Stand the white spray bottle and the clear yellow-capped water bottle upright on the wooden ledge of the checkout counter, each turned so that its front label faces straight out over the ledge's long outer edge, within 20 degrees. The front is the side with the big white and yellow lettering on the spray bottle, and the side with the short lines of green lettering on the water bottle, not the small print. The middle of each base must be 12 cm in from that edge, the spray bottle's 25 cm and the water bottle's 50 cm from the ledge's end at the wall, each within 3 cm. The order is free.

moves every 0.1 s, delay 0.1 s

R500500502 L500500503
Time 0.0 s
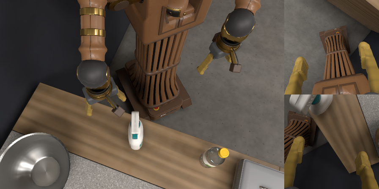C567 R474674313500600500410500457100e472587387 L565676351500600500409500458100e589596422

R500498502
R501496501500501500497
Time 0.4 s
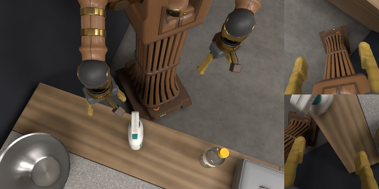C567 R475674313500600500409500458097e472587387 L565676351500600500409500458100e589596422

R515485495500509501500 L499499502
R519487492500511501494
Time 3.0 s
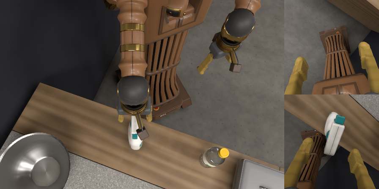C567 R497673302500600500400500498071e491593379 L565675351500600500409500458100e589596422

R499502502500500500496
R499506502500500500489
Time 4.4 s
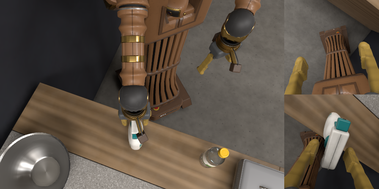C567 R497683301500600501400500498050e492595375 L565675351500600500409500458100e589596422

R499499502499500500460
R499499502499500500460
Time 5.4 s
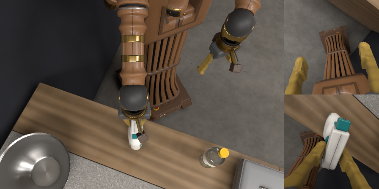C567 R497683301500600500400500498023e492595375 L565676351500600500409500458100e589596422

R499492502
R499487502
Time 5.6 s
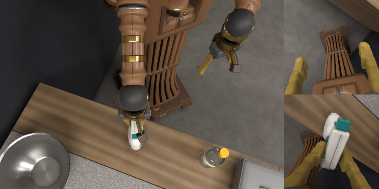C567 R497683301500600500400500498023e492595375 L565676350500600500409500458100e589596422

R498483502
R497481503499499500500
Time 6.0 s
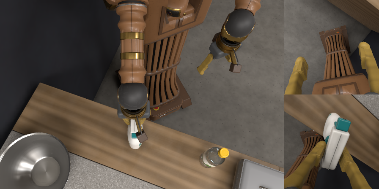C567 R497679301500600501400500498023e491594376 L565676350500600500409500458100e589596422

R493482503499496500500
R488487503499494500500
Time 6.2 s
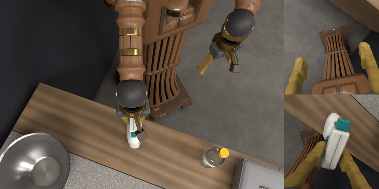C567 R496676302500600501400500497023e491593377 L565675350500600500409500458100e589596422

R483490504499491500500
R476492506500488500500
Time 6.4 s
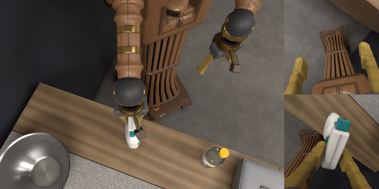C567 R494675302500600500400500493023e490593378 L565676350500600500409500458100e589596422

R471493508500485500500
R465493509500482500500
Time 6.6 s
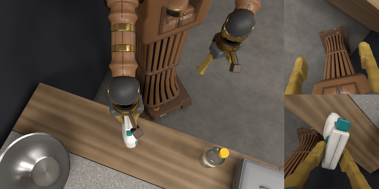C567 R491674302500600500401500486023e487592379 L565676350500600500409500458100e589596422

R462493510500480500500
R459494511500479500500
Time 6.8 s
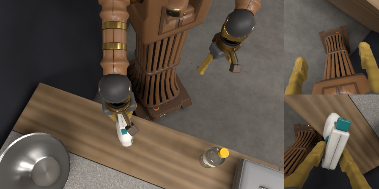C567 R485674303500600500403500477023e483591379 L565676350500600500409500458100e589596422

R458494511500478500500
R458495511499478499500
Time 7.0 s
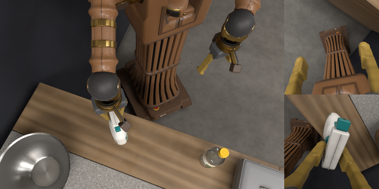C567 R479673305500600501406500465023e478590380 L565676350500600500409500458100e589596422

R459495510499478499500
R461495510499479500500
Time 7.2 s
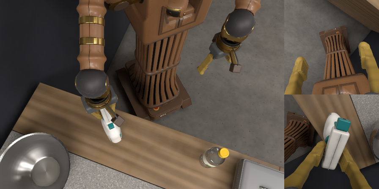C567 R472673306500600500411500454023e472589382 L565676350500600500409500458100e589596422

R463495511500479500500
R464496511500479500500
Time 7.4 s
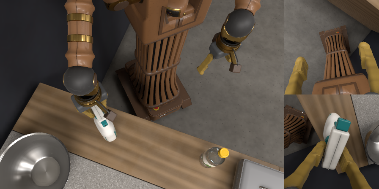C567 R466673308500600500417500444023e466589383 L565676350500600500409500458100e589596422

R462497511500479500500
R460499512500478500500
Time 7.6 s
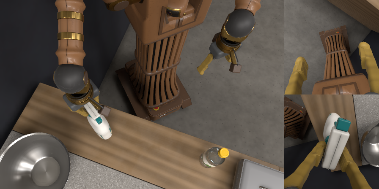C567 R461672309500600500424500435023e461589385 L565676350500600500409500458100e589596422

R459500514500478500500
R460500514500478500500e478512491
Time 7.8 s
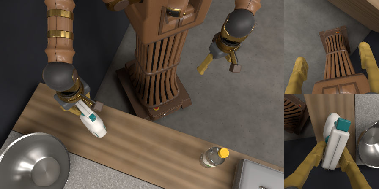C567 R454673310500600500433500426023e456590386 L565676350500600500409500458100e589596422

R462500512500479500500e484511490
R465500510499480500500e492510487
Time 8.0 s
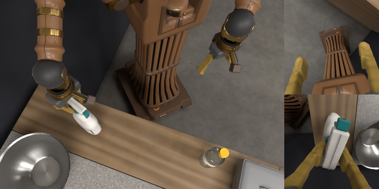C567 R448674313500600500442500418023e451591388 L565676350500600500409500458100e589596422

R468500508499482500500e498509484
R473500507499485500500e502508483
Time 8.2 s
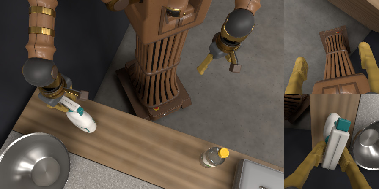C567 R442674314500600500452500412023e448591389 L565676350500600500409500458100e589596422

R479499506500489500500e504508481
R485500506500492500500e506507481
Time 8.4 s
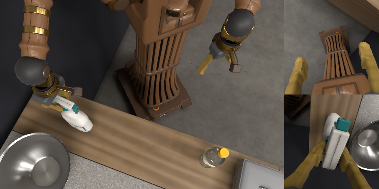C567 R438675315500600500459500409023e447592389 L565676350500600500409500458100e589596422

R489502505500495501500e508507480
R492504505500496501500e510506479
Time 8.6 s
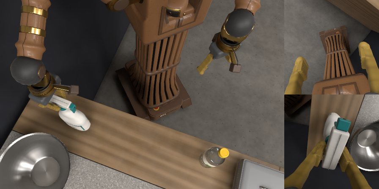C567 R436675315501600500463500407023e446592389 L565675350500600500409500458100e589596422

R495505504e512506478
R497504504e512507477
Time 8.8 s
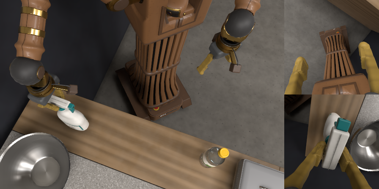C567 R435677315500600500465500406023e447592389 L565675350500600500409500458100e589596422

R497503503e513507477
R498501502e514507478
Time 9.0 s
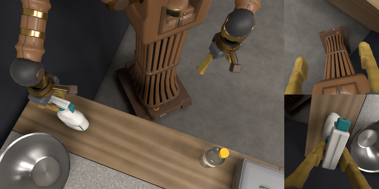C567 R434678316500600500466500406023e447592388 L565676350500600500409500458100e589596422

Re515506478
hold
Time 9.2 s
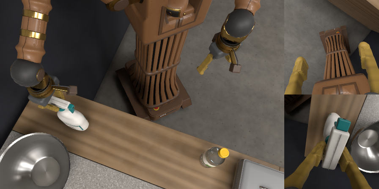C567 R434679316500600500466500406023e448592387 L565676350500600500409500458100e589596422

hold
hold
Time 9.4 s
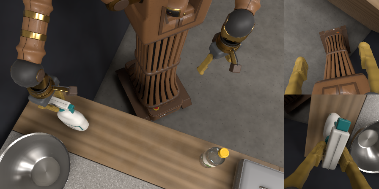C567 R434679315500600500466500406023e450592387 L565676350500600500409500458100e589596422

hold
hold
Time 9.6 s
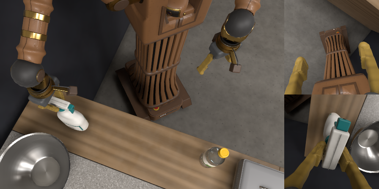C567 R434679315500600500466500406023e450592386 L565676350500600500409500458100e589596422

R500497503e509507482
R500499504e512507481
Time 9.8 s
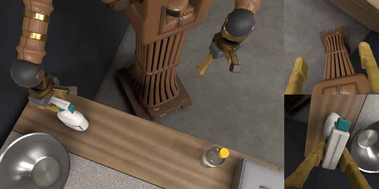C567 R434679315500600500466500406023e450592386 L565676350500600500409500458100e589596422

R499501504e514507479
R499503503e514508478
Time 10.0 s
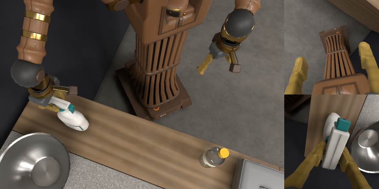C567 R434679316500600500466500406023e451592386 L565676350500600500409500458100e589596422

R499504502e512508478
R500504502e509509479
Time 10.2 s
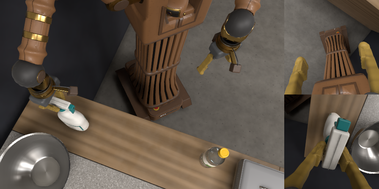C567 R434680316500600500466500406023e452592386 L565676350500600500409500458100e589596422

R500503502e507509480
R500501502e506509481
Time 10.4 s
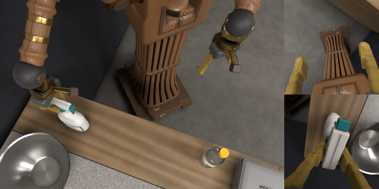C567 R434682316500600500466500406023e453592385 L565676350500600500409500458100e589596422

R500500502e505509482
Re506508483
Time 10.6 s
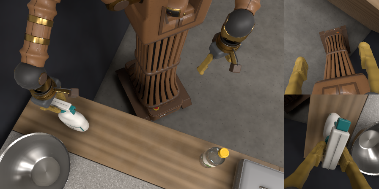C567 R434683316500600500466500406023e453592384 L565676350500600500409500458100e589596422

hold
hold
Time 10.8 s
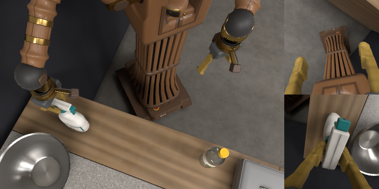C567 R434683315500600500466500406023e452592384 L565676350500600500409500458100e589596422

R499496503500499500506
hold
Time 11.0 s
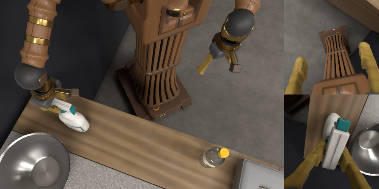C567 R434683315500600500466500406023e453592384 L565676350500600500409500458100e589596422

R498499503500500500515
R499500503499500500512
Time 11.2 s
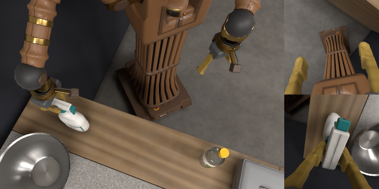C567 R434683316500600500466500406023e452592384 L565676350500600500409500458100e589596422

hold
hold
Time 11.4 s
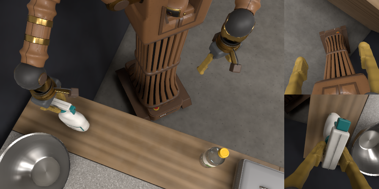C567 R434683316500600500466500406026e452592384 L565675351500600500409500458100e589596422

hold
hold
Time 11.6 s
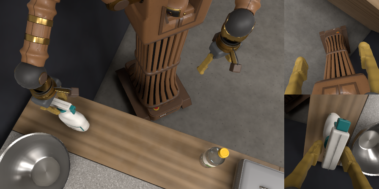C567 R434683316500600500466500406035e452592384 L565675351500600500409500458100e589596422

R499499502500500500525
hold
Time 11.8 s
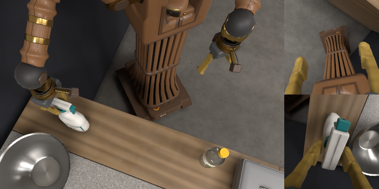C567 R434683316500600500466500406035e452592384 L565676351500600500409500458100e589596422

hold
hold
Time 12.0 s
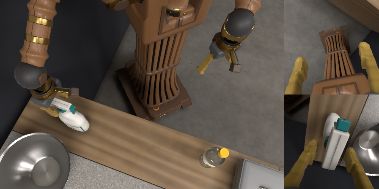C567 R434683316500600500466500406060e452592384 L565676351500600500409500458100e589596422

R499499502500500500510
hold
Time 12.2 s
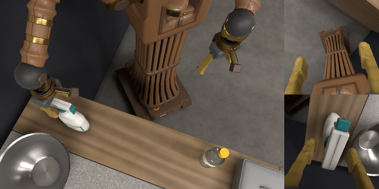C567 R434683316500600500466500406063e452592384 L565676351500600500409500458100e589596422

hold
hold
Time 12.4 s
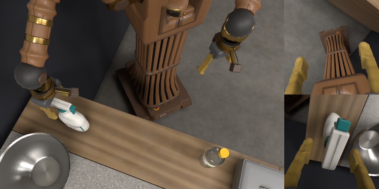C567 R434683316500600500466500406070e452592384 L565676351500600500409500458100e589596422

R500498502
R499495502
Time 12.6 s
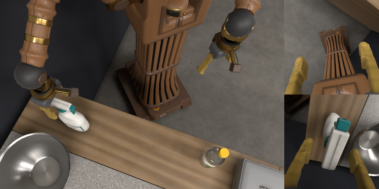C567 R434683316500600500466500406070e452592384 L565676351500600500409500458100e589596422

R499490502
R499482502
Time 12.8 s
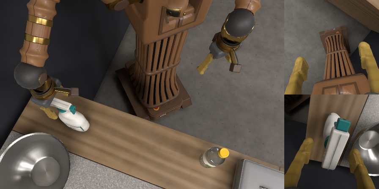C567 R434683316500600500466500406070e452592384 L565676351500600500409500458100e589596422

R499476502e516502487
R499473501e521501486
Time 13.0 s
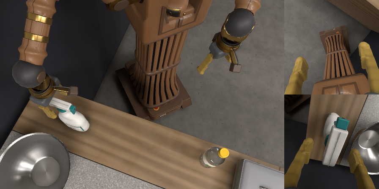C567 R434680316500600500466500406070e452592385 L565676351500600500409500458100e589596422

R499474500
R499478500
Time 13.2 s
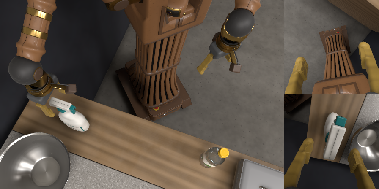C567 R434676316500600500466500406070e454591386 L565675351500600500409500458100e589596422

R499482501
R499488502
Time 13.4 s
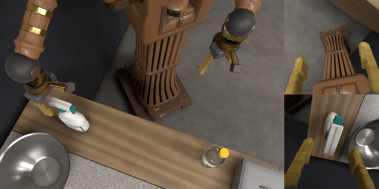C567 R434672315500600500466500406070e456590386 L565676351500600500409500458100e589596422

hold
hold
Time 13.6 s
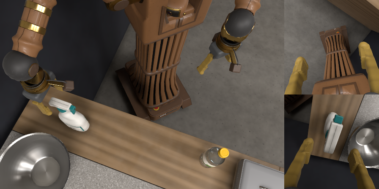C567 R434671315500600500466500406070e456589387 L565675351500600500409500458100e589596422

hold
hold
R501499502
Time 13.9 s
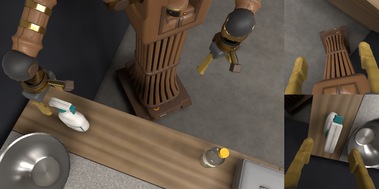C567 R434670315500600500466500406070e456589387 L565676351500600500409500458100e589596422

R503499502500501500500
R508498501500502499500
